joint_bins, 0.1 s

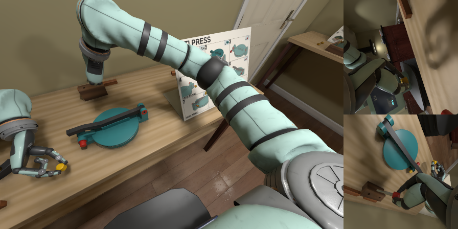R joints 92 30 -49 86 108 -96 -79, 576 56 176, 78 34 -53, -62 34 -70, 5, tips 13 27 104, 13 52 105, 5 38 52. L joints 98 68 -101 100 -68 122 -49, 346 185 74, -42 -69 -58, 87 -49 -5, 5, tips 13 -26 104, 13 -50 105, 5 -38 53. Torso joints 205. Base. Camera 158 -31 438, 54 -29 -79, -39 -92 7

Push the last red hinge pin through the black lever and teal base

131 131 124 134 132 120 127 0 128 128 128 128 128 128 128 128 128 128 121 128 120 134 132 140 0 128 128 128 128 128 128 128 128 128 128 128 128 128
